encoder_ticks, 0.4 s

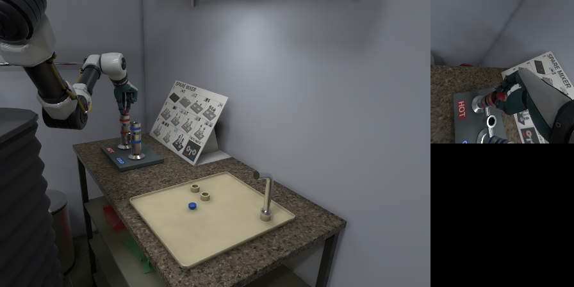R joints 36 -4 77 -8 -76 7, 625 -215 184, 0 0 -100, 99 -12 0, 16, tips 15 31 125, 24 61 125, 6 63 125, -10 43 56, -22 42 51. Torso joints 460. Base. Camera -580 -523 512, 93 -6 -36, -4 -100 5
2458,2007,2928,1958,1179,2129,16,15,31,125,24,61,125,6,63,125,-10,43,56,-22,42,51,460,0,0,2048

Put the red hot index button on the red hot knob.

2452,2008,2916,1958,1196,2131,2,16,40,121,23,56,124,6,59,123,-10,43,56,-22,42,51,460,0,0,2048
